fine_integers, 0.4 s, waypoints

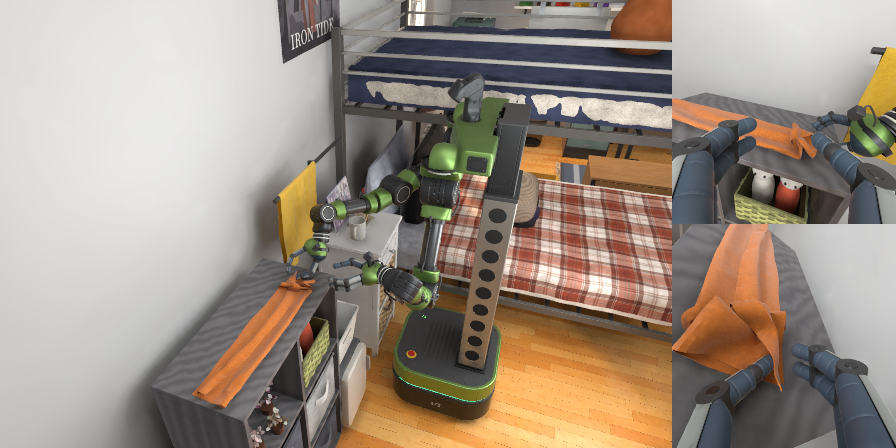R 509 547 968, 45 75 -48, 78 -7 62, 16, tips 0 -17 145, 12 16 147, -12 16 147. L 319 611 1065, 97 22 -13, 23 -97 3, 59, tips 0 39 146, 12 -38 147, -12 -38 147. Camera -140 1653 1985, 33 -77 -54, -93 -38 -3
50925,54717,96846,-15940,-20594,-15307,1601,0,-1720,14540,1151,1579,14673,-1152,1601,14684,31886,61066,106491,-22497,-2977,-19828,5941,0,3879,14567,1152,-3755,14671,-1151,-3790,14680

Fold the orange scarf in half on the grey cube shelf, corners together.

50905,54645,96625,-15928,-20583,-15326,1637,0,-1676,14575,1151,1640,14673,-1152,1565,14696,31889,61058,106496,-22497,-2975,-19828,6004,0,3962,14561,1151,-3769,14668,-1152,-3849,14681
